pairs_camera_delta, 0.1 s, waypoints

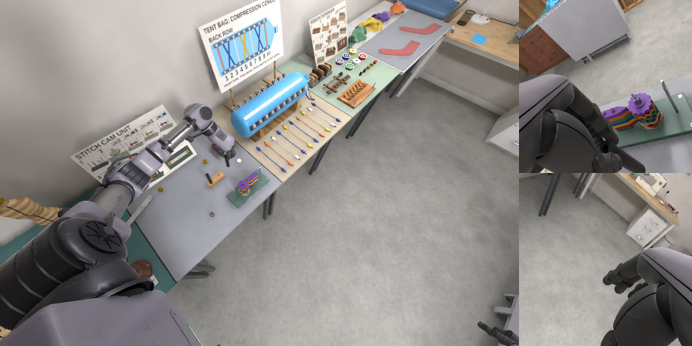R 509 413 445, 0 47 88, 71 -62 33, 96, tips 15 -12 123, 26 105 124, 5 106 125, -16 106 122, -40 102 103. L -149 -73 860, -1 47 88, -90 -39 20, 7, tips 15 -34 125, 21 -57 126, 5 -55 125, -12 -42 57, -28 -40 51. Base. Head 45 62. Camera 916, 0 -47 -88

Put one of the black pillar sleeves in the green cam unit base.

R: position x=+0 y=+1 z=+0 rotation rx=+0.0 ry=+0.0 rz=+0.0 | L: position x=+55 y=-14 z=-22 grip=-7 thumb thumb_x=+1 thumb_y=-10 thumb_z=-3 index index_x=+0 index_y=+6 index_z=-2 middle middle_x=+0 middle_y=+3 middle_z=-2 ring ring_x=+0 ring_y=+0 ring_z=+0 little little_x=+0 little_y=+0 little_z=+0 | base forward=+0 left=+0 turn_left=+0.0 | head pan=+0.1 tilt=-0.2
